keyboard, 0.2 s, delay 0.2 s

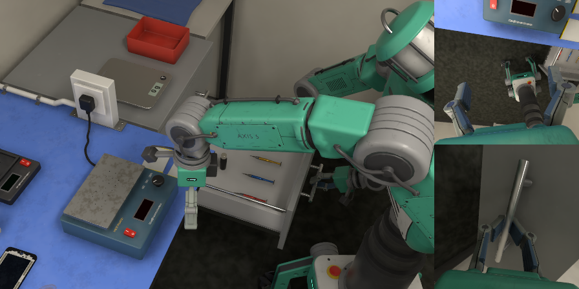R 398 1378 1098, -78 55 29, -52 -83 19, 4. L -7 868 638, 0 100 0, -2 0 100, 116. Base. Camera 1450, 4 74 67, 100 -5 0

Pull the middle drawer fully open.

R> d2 x4
